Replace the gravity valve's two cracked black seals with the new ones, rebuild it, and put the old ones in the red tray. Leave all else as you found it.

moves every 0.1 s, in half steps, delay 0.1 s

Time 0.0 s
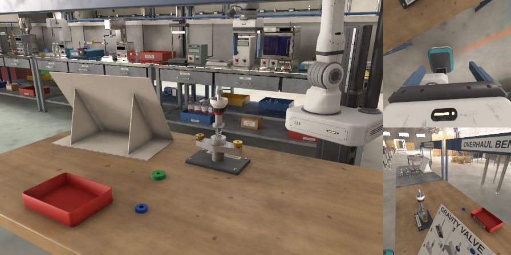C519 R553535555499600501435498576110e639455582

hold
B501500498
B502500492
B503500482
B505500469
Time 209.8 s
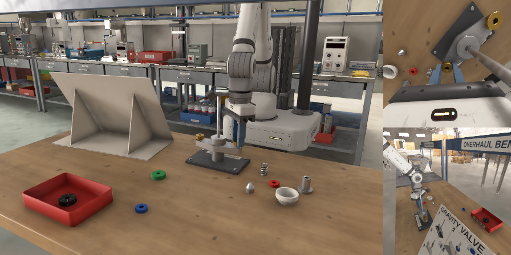C519 R535592470500600502468498595027e556463529

hold
hold
hold
R500500500
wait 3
R500500500500500500514
R500500500500500500508
hold
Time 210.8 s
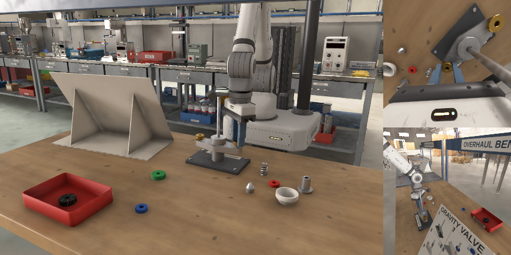C519 R535592470500600502467498594027e556463529

hold
hold
hold
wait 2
R500498500500518500500
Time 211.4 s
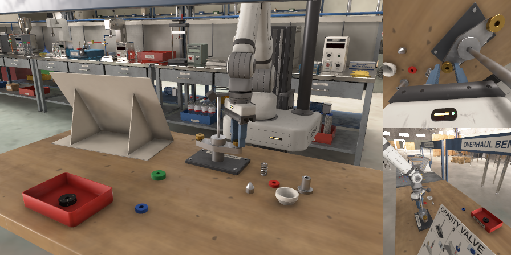C519 R535592470500600502467498594035e555463529

R500496500500542500500
R500498500500568500500
R500500500500586500500
R500500500500594500500
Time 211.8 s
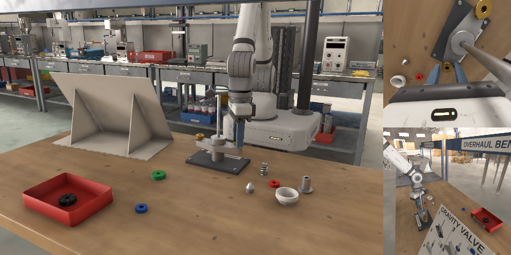C519 R535592470500600502502498600035e556463529

R500500500500596500500
R500500500500596500500
R500500500500596500500
R500500500498596501500
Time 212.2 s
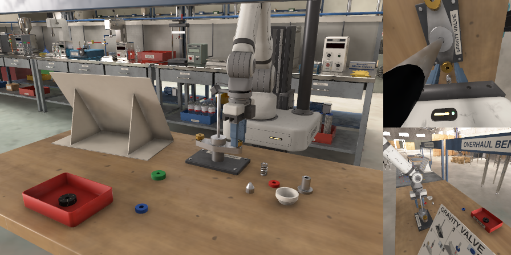C519 R535592469501600501565498576035e555463529

R500500500498592501500
R500500500500576500500
R500500500500556500500
R500500500500532500500
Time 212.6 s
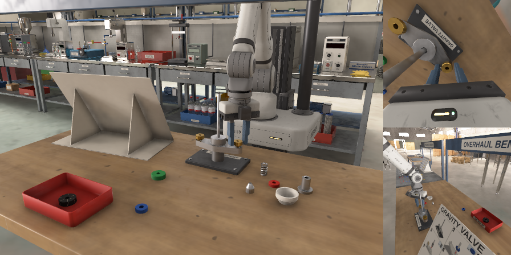C519 R534592469501600500597499525035e555463529

R500500500
hold
hold
R500500500500498500465
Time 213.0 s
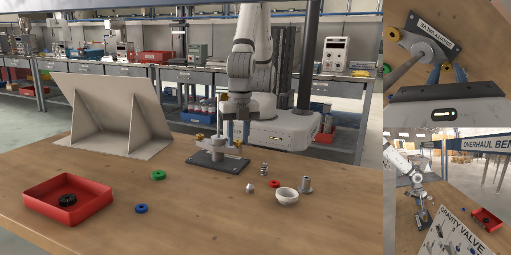C519 R534592469501600500599499516035e555463529

hold
R500500500500500500500
hold
hold
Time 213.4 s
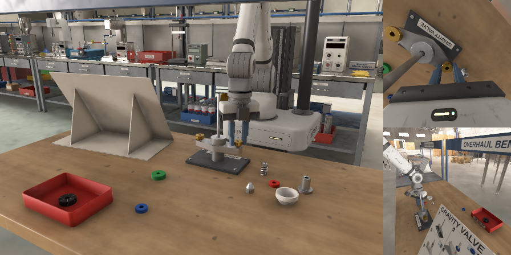C519 R534592469501600500599499517027e555463529

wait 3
R501498502500480500500
R501498502500458500500
R501498502500434500500
R501498502500416500500
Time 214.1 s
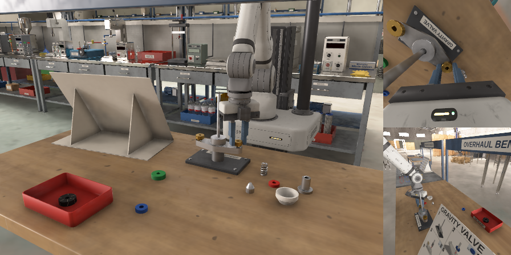C519 R534592469501600500595499530026e555463529

R500498500500406500500
R498498501500404500500
R498498501500404500500
R498496501500404500500
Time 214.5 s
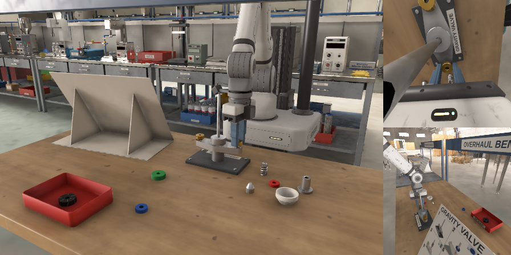C519 R535592469501600501558499582026e555463529

R498496501500404500500
R498496501500406500500
R498496501500422500500
R499496498500444500500
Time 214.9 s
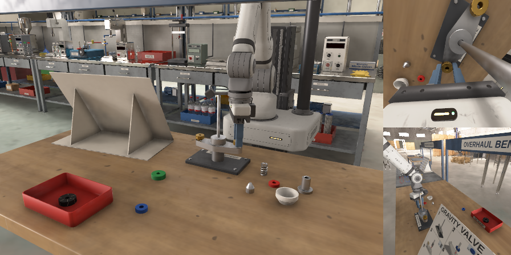C519 R535592470500600501493499600026e555463529

R499496498500470500500
hold
R499496498500498500500
hold
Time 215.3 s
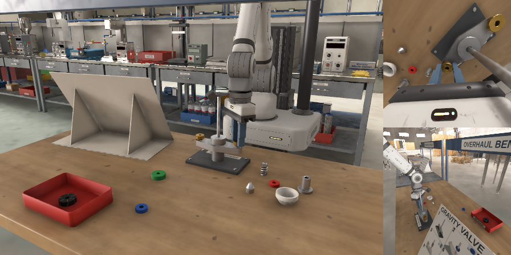C519 R535592470500600502467498594026e555463529

hold
R500500500500500500500
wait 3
R500500500500500500515
R500500500500500500509
hold
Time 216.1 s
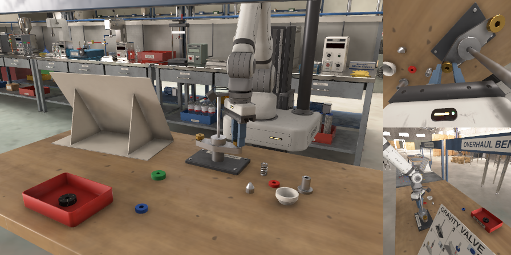C519 R535592470500600502466498594026e555463529

hold
hold
hold
R500498500500520500500
R499496498500544500500
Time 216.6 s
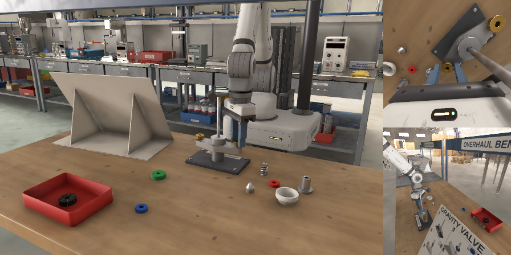C519 R535592470500600502466498594035e555463529

R499496498500568500500
R500498500500586500500
R501500502500594500500
R501500502500596500500
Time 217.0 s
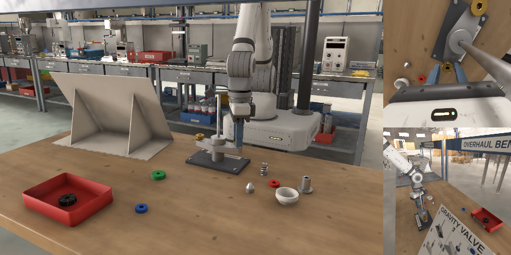C519 R535591469501600502510498599035e555463529

R500500500500596500500
R500500500500596500500
R500502500500596500500
R500502500500592500500
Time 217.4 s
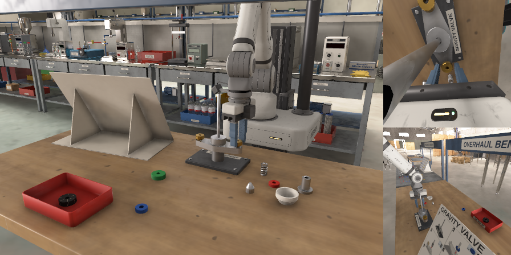C519 R535591469502600501565498576035e555463529

R500500500500576500500
R500500500500556500500
R500500500501532502500
hold
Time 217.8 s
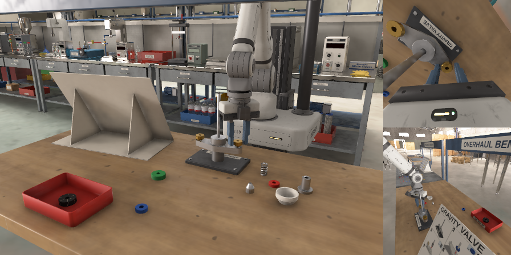C519 R534592469502600500598498521035e555463529

hold
hold
R498500501498498501465
hold
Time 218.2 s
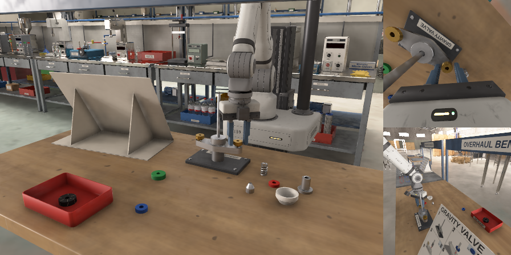C519 R534592469501600500599499516035e555463529

R501498502500500500500
hold
hold
hold
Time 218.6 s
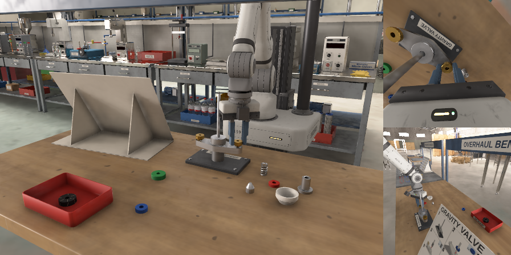C519 R534592469501600500599499516027e556463529

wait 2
R500500500499480498500
R500498500499458498500
R500498500500434500500
R502498499500416500500
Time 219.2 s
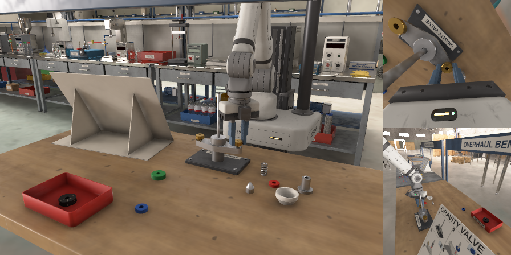C519 R534592469501600500593499536027e555463529

R500498500500406500500
R500498500502404499500
R502498499502404499500
R502498499500404500500
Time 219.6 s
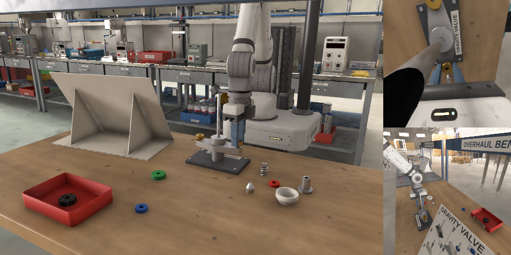C519 R535592469501600501551499586027e555463529

R502496499500402500500
R502496499500406500500
R502496499500424500500
R502496499500444500500
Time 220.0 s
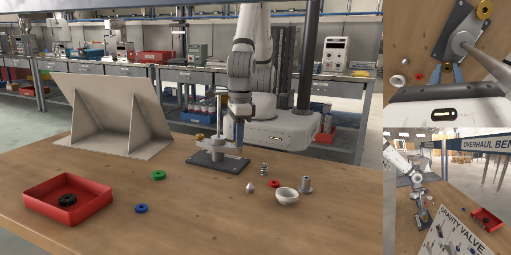C519 R535592470500600501485499599027e556463529

R502496499500468500500
hold
hold
hold
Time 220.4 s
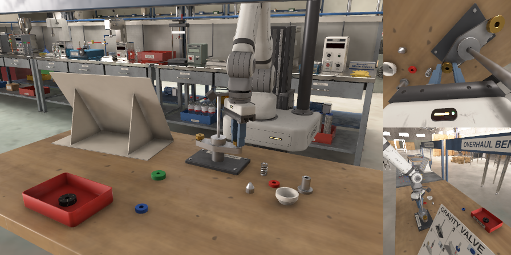C519 R535592470500600501466499594027e556463529

hold
R500500500500500500500
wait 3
R500500500500500500515
R500500500500500500508
hold
hold
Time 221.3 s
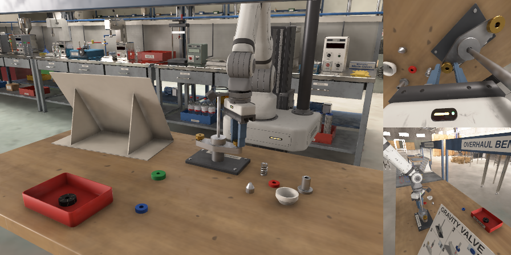C519 R535592470500600501466499594037e555463529

hold
hold
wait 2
R500498500500522500500
R500496500500544500500
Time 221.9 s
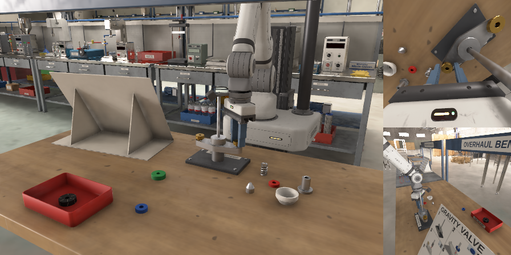C519 R535592470500600501467499594035e555463529

R500498500500568500500
R500500500500584500500
R500500500500594500500
R500500500500596500500
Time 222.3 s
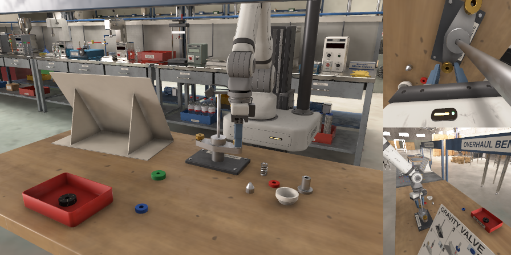C519 R535591469501600501519499598035e556463529

R501500502500596500500
R500500500500596500500
R500500500500596500500
R500500500500594500500
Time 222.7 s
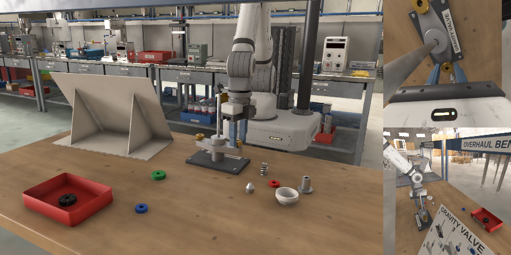C519 R535592469501600501577499563035e555463529

R500500500500578500500
R500500500500556500500
R500500500500530500500
hold
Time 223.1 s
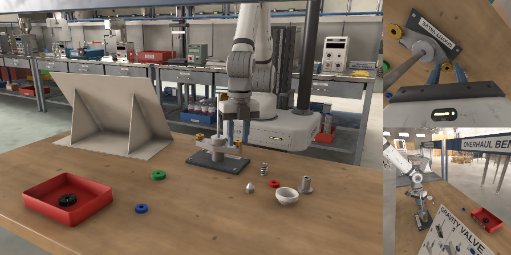C519 R534592469502600500598498518035e555463529

hold
R500500500500500500465
hold
hold
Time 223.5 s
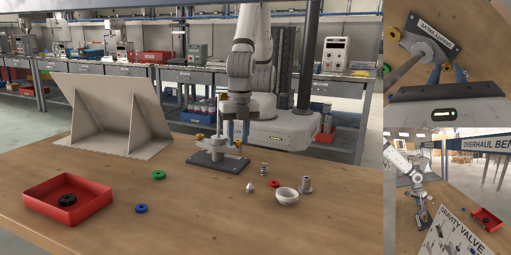C519 R534592469502600500599498516029e555463529

hold
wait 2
R500500500500480500500
R500498500500458500500
R500498500500432500500
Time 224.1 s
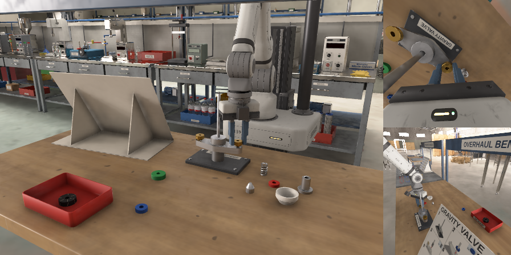C519 R534592469502600500598498521027e555463529

R500498500500414500500
R500498500500406500500
R500498500500404500500
R500498500500404500500
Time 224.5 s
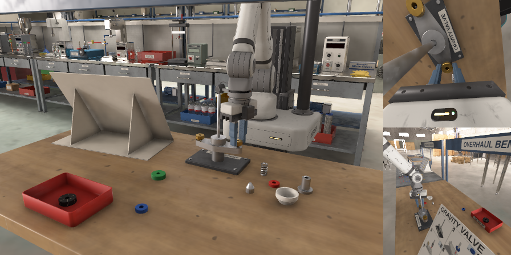C519 R535592469501600501571498570027e555463529

R500496500500404500500
R500496500500404500500
R500496500500406500500
R500496500500422500500
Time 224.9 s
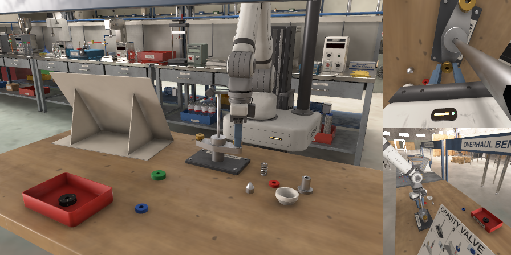C519 R535592470500600502509498600027e556463529

R500496500500444500500
R500496500500470500500
hold
hold
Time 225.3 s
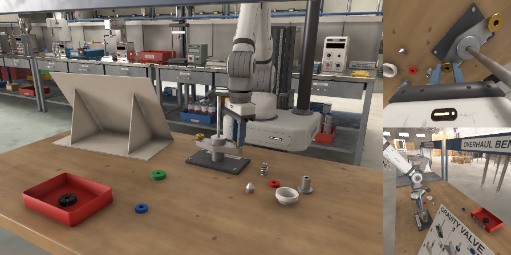C519 R535592470500600502467498594027e556463529

hold
hold
R500500500
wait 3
R500500500500500500514
R500500500500500500508
hold
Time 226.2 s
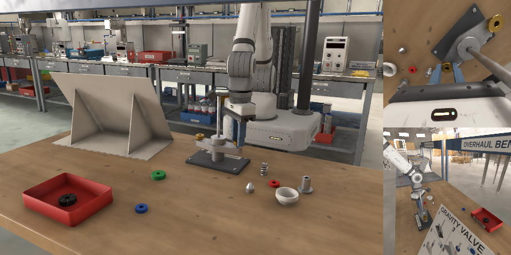C519 R535592470500600502467498594027e556463529

hold
hold
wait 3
R500498500500518500500
R500496500500542500500
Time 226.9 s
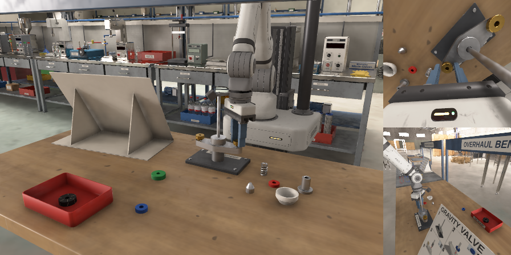C519 R535592470500600502467498594035e556463529

R500496500500568500500
R500500500500584500500
R500500500500594500500
R500500500500596500500
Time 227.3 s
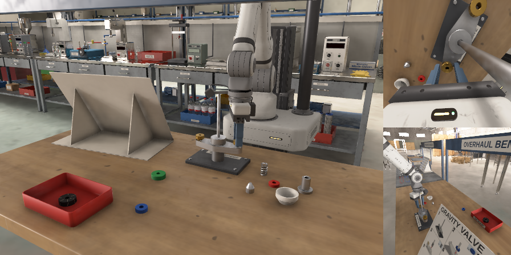C519 R535591470500600502510498599035e556463529

R500500500500596500500
R500500500500596500500
R500500500498596501500
R500500500498594501500
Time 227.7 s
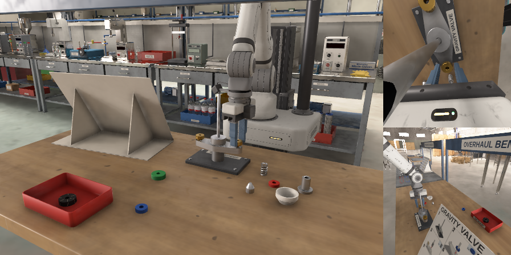C519 R535591469501600501572498570035e555463529

R500500500500578500500
R500500500500556500500
R500500500500530500500
hold
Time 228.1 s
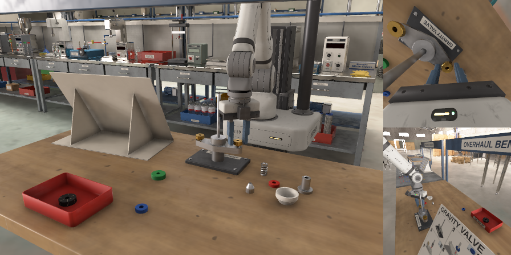C519 R534591469501600500598499521035e555463529

hold
R500500500500500500465
hold
hold
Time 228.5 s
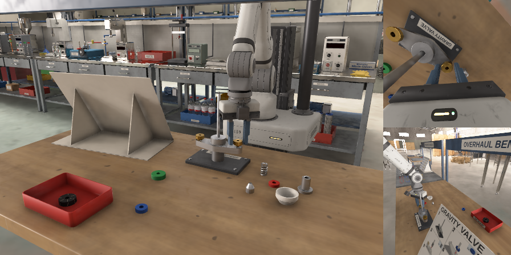C519 R534591469501600500599499516035e555463529

hold
hold
hold
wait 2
R500500500500480500500
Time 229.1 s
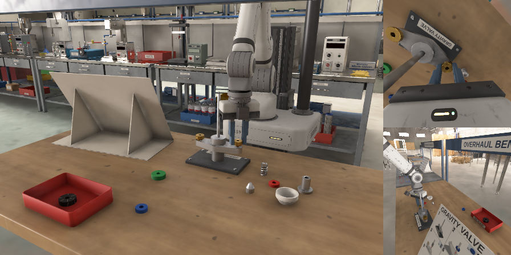C519 R534591469501600500599499516026e555463529

R500500500500458500500
R501500502500432500500
R500500500500414500500
R500498500500406500500
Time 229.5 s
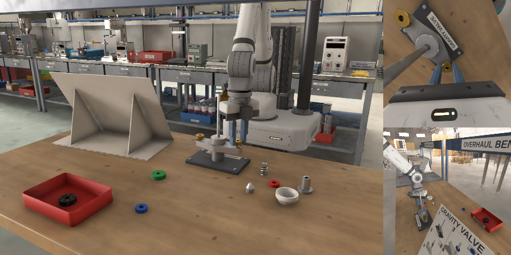C519 R535591469501600500587499550026e556463529

R500498500500404500500
R500498500500404500500
R500498500500404500500
R500498500500404500500
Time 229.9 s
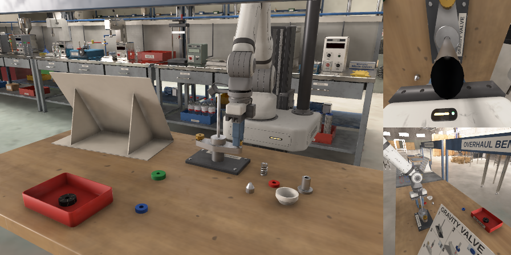C519 R535591469501600501543499590026e556463529

R500498500500406500500
R500496500500422500500
R500496500500444500500
R500496500500470500500
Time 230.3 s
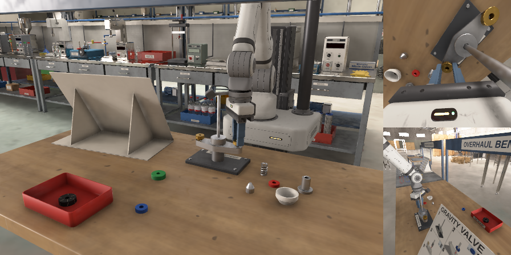C519 R535591470500600501480499598026e556462529

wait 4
R500500500
hold
hold
hold
R500500500500500500514
R500500500500500500509
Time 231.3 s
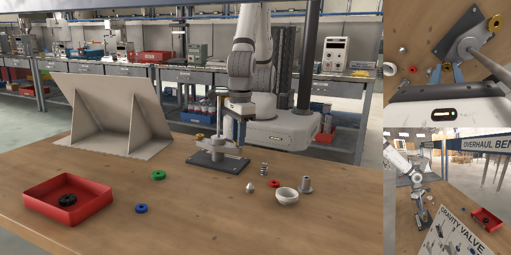C519 R535591470500600501467499594026e556462529

hold
hold
hold
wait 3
R500498500500520500500
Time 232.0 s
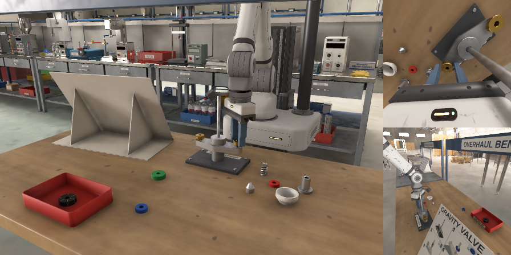C519 R535591470500600501467499594035e556462529

R500498500500542500500
R500498500500566500500
R500500500500584500500
R500500500500594500500
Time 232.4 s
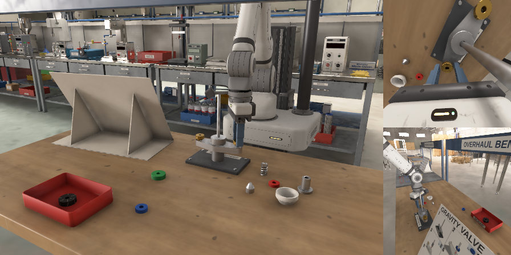C519 R535591470500600501502499600035e556462529

R500500500500596500500
R500500500500596500500
R500500500500596500500
R500500500500596500500
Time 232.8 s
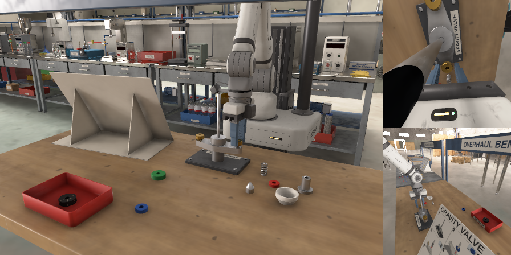C519 R535591469501600501565498576035e556463529

R500500500500594500500
R500500500500578500500
R500500500500556500500
R501500502500530500500
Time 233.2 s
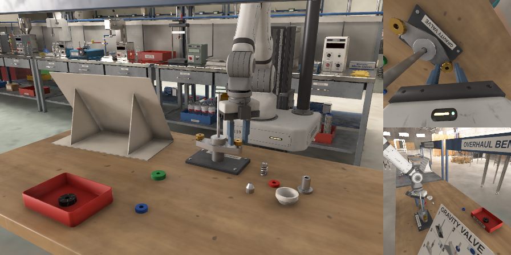C519 R534591469502600500597498525035e555463529

hold
R500500500
hold
R500500500500500500465
hold
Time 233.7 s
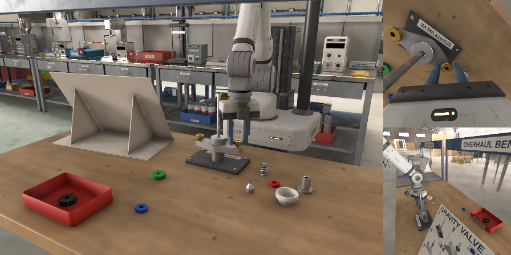C519 R534591469502600500599498516035e555463529

hold
hold
hold
hold
R500498500500480500500
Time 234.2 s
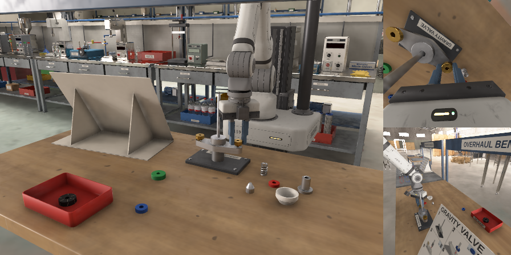C519 R534591469502600500599498516027e555463529

R500498500500458500500
R500498500500434500500
R500498500500414500500
R500498500500406500500
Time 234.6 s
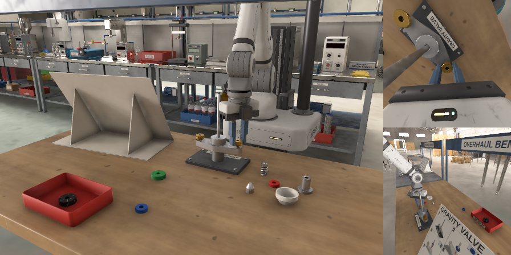C519 R534591469502600500591498542027e555463529

R500498500500404500500
R500498500500404500500
R500496500500404500500
R500496500500404500500
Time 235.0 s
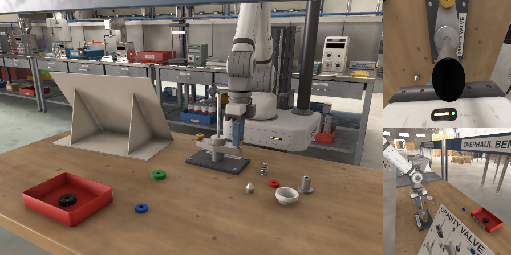C519 R535591469501600501535498594027e555463529

R500496500500406500500
R500496500500422500500
R500496500500444500500
R500496500500470500500
